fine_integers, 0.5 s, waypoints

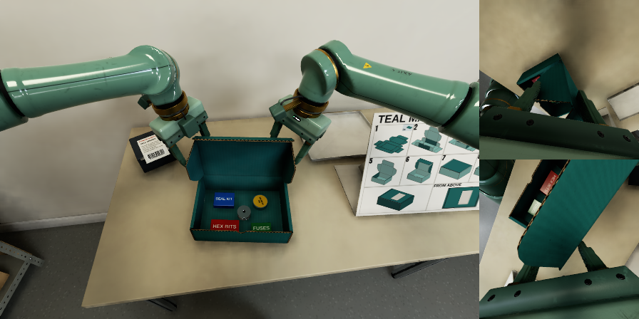R 506 -112 208, -4 20 -98, 70 71 12, 70. L 501 109 207, -2 -21 -98, 73 -67 12, 70. Base. Head 0 50. Camera 136 0 610, 64 0 -77, 0 -100 0
50599,-11181,20803,-11293,-27999,-2647,6981,50119,10901,20655,27155,11722,-1552,6990,0,0,0,15,8735

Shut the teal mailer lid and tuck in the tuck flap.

50057,-9823,20836,-11304,-28268,-2930,6959,49529,9488,20761,27073,11616,-994,6981,-1,1,0,12,8734
